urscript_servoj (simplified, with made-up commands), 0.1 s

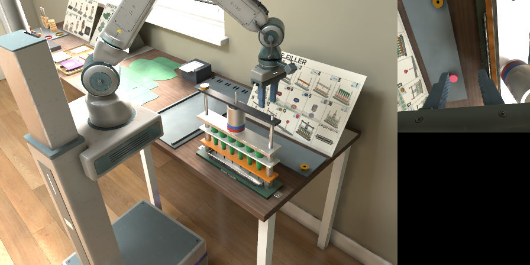R joints 39 32 -17 99 12 51 40, 378 -411 252, -1 1 -100, -98 19 1, 41. Torso joints 539. Base. Camera -470 -913 832, 59 57 -58, 66 -75 -7
servoj([0.6883, 0.5667, -0.3018, 1.7266, 0.2041, 0.8905, 0.6901])
rq_move(160)
set_torso([0.539])
set_base([0.000, 0.000, 0.0000])

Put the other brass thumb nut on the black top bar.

servoj([0.7688, 0.6895, -0.2420, 1.6123, 0.2020, 0.8670, 0.5036])
set_base([0.000, 0.000, -0.0001])
